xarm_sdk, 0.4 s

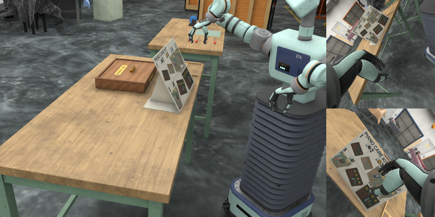R 433 -338 310, 0 0 -100, 82 -57 0, 50, tips 13 8 104, 18 71 106, 3 70 106. L 506 253 201, 0 -1 -100, -19 98 -1, 19, tips 13 -24 105, 18 -55 106, 4 -55 106. Base. Camera 1485 891 725, -51 -73 -45, -83 55 4
right.set_servo_cartesian([432.8, -338.0, 310.3, 179.9, 0.1, 54.9])
right.set_gripper_position(528)
right.move_thumb(12.6, 7.9, 104.4)
right.move_index(17.7, 71.0, 105.7)
right.move_middle(2.9, 70.1, 105.7)
left.set_servo_cartesian([506.1, 253.4, 200.9, -179.7, -0.2, -168.9])
left.set_gripper_position(196)
left.move_thumb(12.7, -23.8, 104.8)
left.move_index(18.0, -54.9, 105.5)
left.move_middle(3.5, -55.1, 105.5)
base.move(0.0, 0.0, 0.0)

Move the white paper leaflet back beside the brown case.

right.set_servo_cartesian([427.6, -333.2, 310.8, 180.0, 0.1, 55.8])
right.set_gripper_position(525)
right.move_thumb(13.0, 8.5, 104.4)
right.move_index(17.7, 71.1, 105.7)
right.move_middle(2.9, 70.3, 105.7)
left.set_servo_cartesian([506.5, 253.1, 200.8, -179.7, -0.3, -168.9])
left.set_gripper_position(194)
left.move_thumb(12.8, -23.6, 104.9)
left.move_index(18.1, -55.3, 105.4)
left.move_middle(3.2, -55.7, 105.6)
base.move(-0.2, 0.0, 0.0)
